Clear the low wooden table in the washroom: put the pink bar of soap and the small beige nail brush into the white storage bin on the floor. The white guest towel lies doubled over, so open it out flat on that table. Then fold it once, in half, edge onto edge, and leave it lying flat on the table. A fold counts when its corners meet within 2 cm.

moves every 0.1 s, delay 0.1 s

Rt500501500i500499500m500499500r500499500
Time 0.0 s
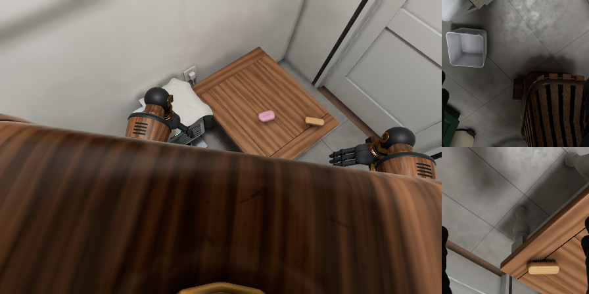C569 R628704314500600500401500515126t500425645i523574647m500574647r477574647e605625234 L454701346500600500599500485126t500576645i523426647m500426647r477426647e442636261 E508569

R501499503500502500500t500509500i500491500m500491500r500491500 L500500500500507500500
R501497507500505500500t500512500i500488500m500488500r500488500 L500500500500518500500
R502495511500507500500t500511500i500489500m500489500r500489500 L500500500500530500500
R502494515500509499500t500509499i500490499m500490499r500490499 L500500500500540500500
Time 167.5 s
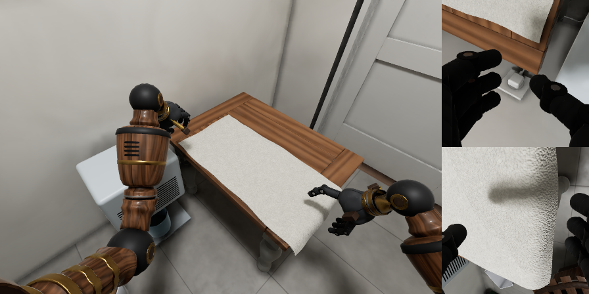C546 R580651334467587537558550436095t500443645i523557646m500556646r477556647e620621232 L463623399510582556435548441026t500523645i523479646m500479646r477479646e453623295 E503546

R497523502
R495518505
R495512506
R497505504
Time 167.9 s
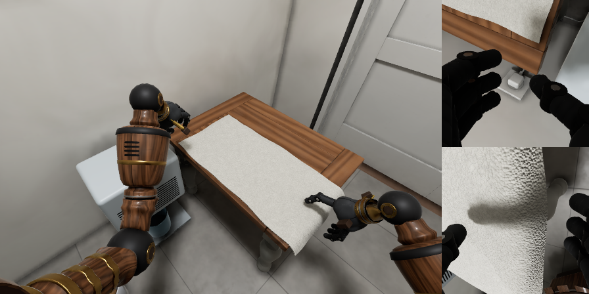C546 R579660334466587537558550436095t500443645i523556646m500556647r477556647e613626230 L463623399510582556435548441026t500523645i523479646m500479646r477479646e453623295 E503546

R499501501
hold
hold
hold
R496502504503500502500
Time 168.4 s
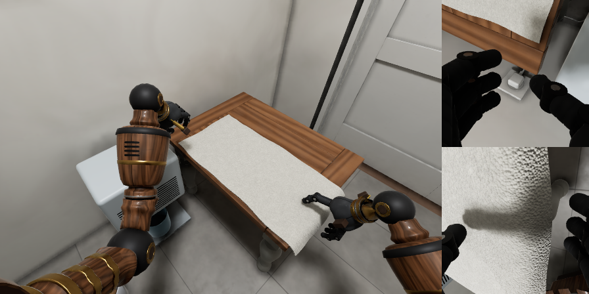C546 R578662336467587537558550436095t500443645i523556646m500556647r477556647e611628231 L463623399510582556435548441026t500523645i523479646m500479646r477479646e453623295 E503546

R492504509504500504500
R488503513503500503500
R486499515t500502500i500497500m500497500r500497500
R491496509500500499500t500505501i500496501m500496501r500496501
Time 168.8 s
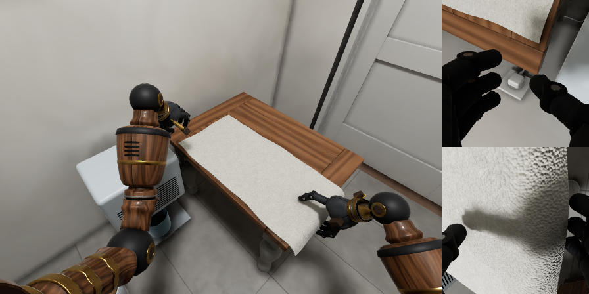C546 R575664339463584540556554438095t500443645i523556646m500556647r477556647e606630232 L463623399510582556435548441026t500523645i523479646m500479646r477479646e453623295 E503546

R498494502499500499500t500501500i500496500m500497500r500497500
R501493499t500503500i500496500m500496500r500497500
R501493498499500499500i500496500m500496500r500496500
R501493498t500503500i500496500m500496500r500496500
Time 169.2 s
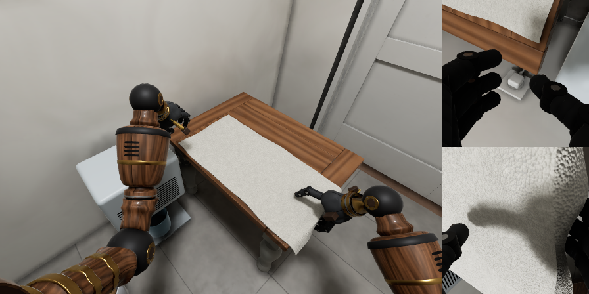C546 R573662342464584540557554438090t500446646i523553647m500553647r477553647e603632236 L463623399510582556435548441026t500523645i523479646m500479646r477479646e453623295 E503546

R501493499499500499500i500495500m500495500r500495500
R501493499t500503500r500496500
R501494499t500503500i500495500m500495500r500495500
R501494499499500500500t500504500i500496500m500496500r500496500
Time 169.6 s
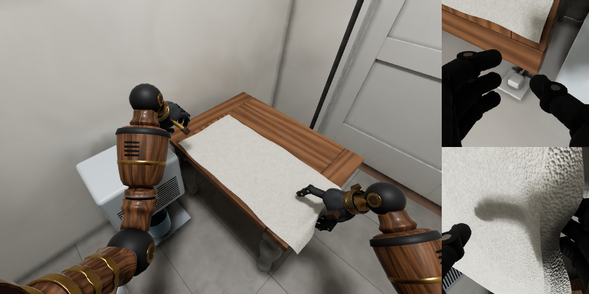C546 R573659341465585538558552437083t500448645i523548647m500548647r477548647e604632236 L463623399510582556435548441026t500523645i523479646m500479646r477479646e453623295 E503546

R501495499499500499500t500508500i500495500m500495500r500495500
R501496499t500504500i500496500m500496500r500495500
R501496499t500507500i500495500m500495500r500495500
R501496499t500502500i500496500m500496500r500496500
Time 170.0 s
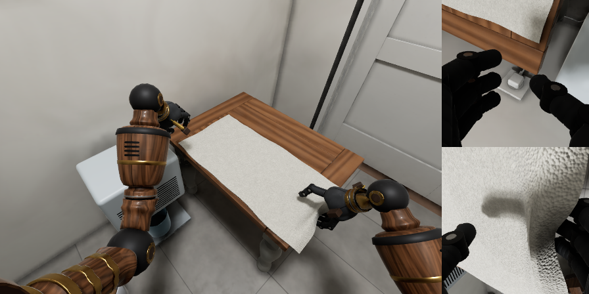C546 R574657341466586538558551436073t500453645i523543647m500543647r477543647e605631237 L463623399510582556435548441026t500523645i523479646m500479646r477479646e453623295 E503546

R501496499t500506500i500495500m500495500r500495500
R501496498499500500500i500496500m500496500
R501496498
Rt500505500i500498500m500498500r500498500
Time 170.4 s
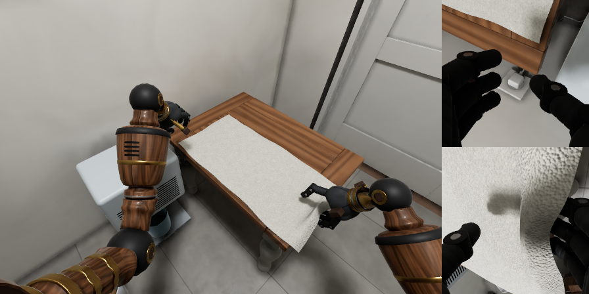C546 R574655340466586537558551436064t500457645i523538647m500538647r477538647e607630237 L463623399510582556435548441026t500523645i523479646m500479646r477479646e453623295 E503546

R500499500500500499500t500504500i500498500m500497500r500497500
Rt500511498i500494499m500494499r500494499
R500500500500500500500t500501500i500499500m500499500r500499500
Rt500511498i500494499m500494499r500494499
